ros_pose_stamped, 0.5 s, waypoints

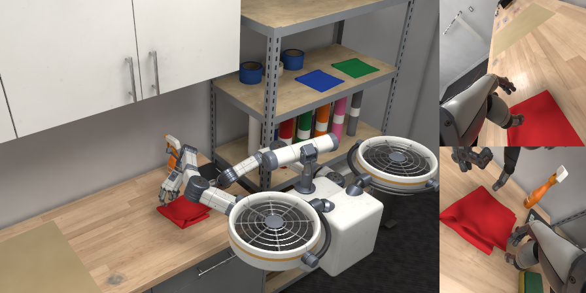R 419 171 964, 0 -1 -100, 100 8 0, 22, tips 15 29 124, 24 65 126, 6 66 125, -10 40 66, -21 40 60. L 489 334 1014, 0 0 -100, 22 -97 0, 56, tips 15 -11 124, 24 -82 126, 7 -82 125, -10 -40 66, -21 -39 60. Camera -921 1076 2326, 68 -48 -55, -58 -81 0
right_pose: {position: {x: 0.4189, y: 0.1713, z: 0.9641}, orientation: {x: 0.677, y: 0.736, z: -0.004, w: 0.003}}
right_gripper: {position: 0.0218}
right_thumb: {thumb_x: 0.0150, thumb_y: 0.0286, thumb_z: 0.1244}
right_index: {index_x: 0.0239, index_y: 0.0653, index_z: 0.1255}
right_middle: {middle_x: 0.0064, middle_y: 0.0656, middle_z: 0.1250}
right_ring: {ring_x: -0.0098, ring_y: 0.0400, ring_z: 0.0658}
right_little: {little_x: -0.0213, little_y: 0.0396, little_z: 0.0596}
left_pose: {position: {x: 0.4895, y: 0.3339, z: 1.0136}, orientation: {x: 0.994, y: 0.113, z: 0.002, w: 0.001}}
left_gripper: {position: 0.0558}
left_thumb: {thumb_x: 0.0154, thumb_y: -0.0112, thumb_z: 0.1243}
left_index: {index_x: 0.0238, index_y: -0.0819, index_z: 0.1256}
left_middle: {middle_x: 0.0065, middle_y: -0.0821, middle_z: 0.1252}
left_ring: {ring_x: -0.0099, ring_y: -0.0402, ring_z: 0.0658}
left_little: {little_x: -0.0210, little_y: -0.0387, little_z: 0.0598}

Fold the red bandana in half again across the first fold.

right_pose: {position: {x: 0.4278, y: 0.1795, z: 0.9292}, orientation: {x: 0.677, y: 0.736, z: 0.001, w: 0.003}}
right_gripper: {position: 0.0227}
right_thumb: {thumb_x: 0.0151, thumb_y: 0.0281, thumb_z: 0.1245}
right_index: {index_x: 0.0238, index_y: 0.0655, index_z: 0.1258}
right_middle: {middle_x: 0.0064, middle_y: 0.0659, middle_z: 0.1250}
right_ring: {ring_x: -0.0098, ring_y: 0.0400, ring_z: 0.0661}
right_little: {little_x: -0.0213, little_y: 0.0394, little_z: 0.0599}
left_pose: {position: {x: 0.4895, y: 0.3339, z: 1.0140}, orientation: {x: 0.994, y: 0.113, z: 0.002, w: 0.001}}
left_gripper: {position: 0.0560}
left_thumb: {thumb_x: 0.0154, thumb_y: -0.0110, thumb_z: 0.1245}
left_index: {index_x: 0.0238, index_y: -0.0821, index_z: 0.1256}
left_ring: {ring_x: -0.0099, ring_y: -0.0403, ring_z: 0.0655}
left_little: {little_x: -0.0207, little_y: -0.0387, little_z: 0.0598}
